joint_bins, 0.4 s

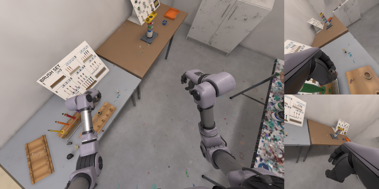R joints 6 17 135 15 -102 12, 440 -311 1120, 0 1 -100, 100 0 0, 24, tips 15 27 124, 22 66 125, 5 66 125, -11 40 66, -27 38 60. L joints 18 1 80 21 -66 -33, 571 226 897, 1 0 -100, -86 50 0, 8, tips 14 -34 124, 21 -56 125, 5 -57 125, -12 -42 56, -28 -40 51. Torso joints 597. Base. Head -14 68. Camera 216 -13 1685, 37 -9 -93, -23 -97 0

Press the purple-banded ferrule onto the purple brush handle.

128 128 128 128 128 128 64 128 128 128 128 128 128 128 128 128 128 128 128 128 128 128 120 169 165 165 102 140 0 128 128 128 128 128 128 128 128 128 128 128 128 128 128 128 128 128 128 128 128 128
